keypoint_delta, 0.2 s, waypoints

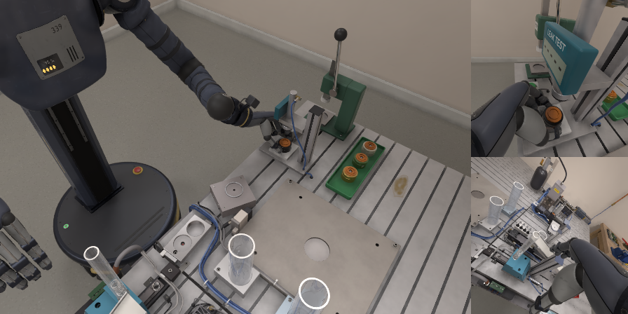R -302 427 211, 0 100 0, 78 0 -63, 96, tips 15 -12 123, 21 106 124, 4 106 125, -13 107 122, -28 104 102. L 144 700 654, 55 70 -45, -63 0 -78, 22, tips 15 -21 125, 15 -70 126, 7 -45 62, -10 -43 55, -22 -42 51. Camera 722, 0 76 65, 100 -1 0

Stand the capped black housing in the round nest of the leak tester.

R500500500m500500500 L500500500497500497503500504t500504500i500497500m500501501r500500500l500500500
